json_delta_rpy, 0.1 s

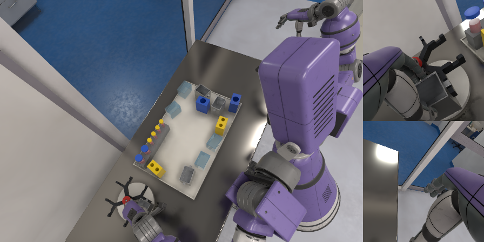R 323 -517 283, 0 0 -100, 96 -27 0, 96, tips 15 -12 123, 21 106 124, 4 106 125, -12 107 122. L 359 478 132, 0 -1 -100, -98 -21 0, 47, tips 15 -15 125, 23 -77 126, 6 -77 125, -10 -43 56. Base. Camera 150 319 1030, 34 -25 -91, -76 -65 -11

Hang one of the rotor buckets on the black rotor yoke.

{"left": {"position": {"x": 0.1, "y": -0.5, "z": 7.3}, "grip": 0.51, "thumb": {"thumb_x": -0.1, "thumb_y": 1.1, "thumb_z": 0.1}, "index": {"index_x": 0.0, "index_y": -0.9, "index_z": 0.1}, "middle": {"middle_x": 0.0, "middle_y": -0.9, "middle_z": 0.1}}}
